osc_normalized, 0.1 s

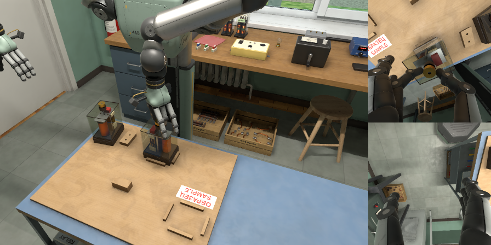R 496 -405 269, 0 0 -100, 0 100 0, 126, tips 0 -75 145, 23 74 147, 0 74 147, -23 74 147. L 462 207 186, 0 0 -100, -54 -84 0, 25, tips 0 22 144, 23 -78 145, 0 -21 146, -23 -79 144. Base. Camera 1070 558 755, -71 -30 -64, -38 92 0

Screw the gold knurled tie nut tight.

[0.000, 0.000, 0.000, 0.000, 0.000, 0.000, -1.00, 0.000, 0.000, 0.000, 0.000, 0.000, 0.000, 0.000, 0.000, 0.000, 0.000, 0.000, 0.000, 0.000, 0.000, 0.000, -0.003, 0.001, 0.333, 0.51, 0.000, 0.000, 0.000, 0.000, -0.006, -0.003, 0.000, 0.000, 0.000, 0.000, -0.007, -0.004, 0.000, 0.000, 0.000]
